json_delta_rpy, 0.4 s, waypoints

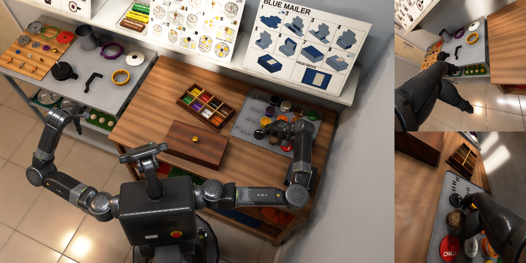R 380 -571 51, 0 0 -100, 77 64 0, 60, tips 15 9 124, 24 84 125, 6 84 125, -10 41 66, -22 39 59. L 479 327 229, 0 0 -100, -100 0 0, 96, tips 15 12 123, 21 -106 124, 4 -106 125, -13 -107 122, -28 -104 102. Base. Camera -338 -150 1471, 49 -3 -87, -11 -99 -3

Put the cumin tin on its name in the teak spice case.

{"right": {"position": {"x": 0.2, "y": 0.5, "z": -3.5}, "grip": 0.57, "thumb": {"thumb_x": 0.0, "thumb_y": 5.0, "thumb_z": 0.0}, "index": {"index_x": 0.0, "index_y": -5.0, "index_z": 0.0}, "middle": {"middle_x": 0.0, "middle_y": -5.0, "middle_z": 0.0}, "ring": {"ring_x": 0.0, "ring_y": 0.0, "ring_z": -0.6}}, "left": {"position": {"x": 0.0, "y": -0.1, "z": 0.0}}, "base": {"forward": 0.1, "left": 0.0, "turn_left": 0.0}}
